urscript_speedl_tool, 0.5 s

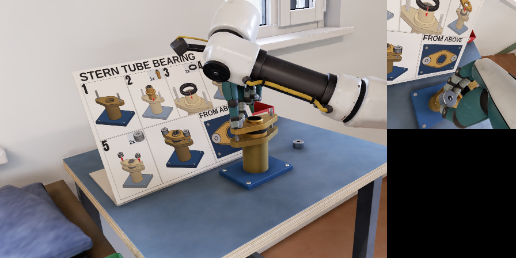R 70 240 688, 0 100 0, 21 0 98, 20, tips 15 29 124, 23 64 125, 6 63 125, -10 43 56, -22 42 51. Base. Camera 383, -3 34 94, 100 9 0

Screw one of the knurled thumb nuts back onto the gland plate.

speedl(in_tool([0.000, 0.000, 0.001, 0.00, 0.00, 0.00]), a=5)
rq_move(150)
set_thumb([-0.005, -0.046, 0.008])
set_index([0.001, 0.030, 0.004])
set_middle([0.002, 0.034, 0.005])
set_ring([0.000, -0.004, 0.006])
set_little([0.000, -0.002, 0.006])
set_base([0.000, 0.000, 0.000])
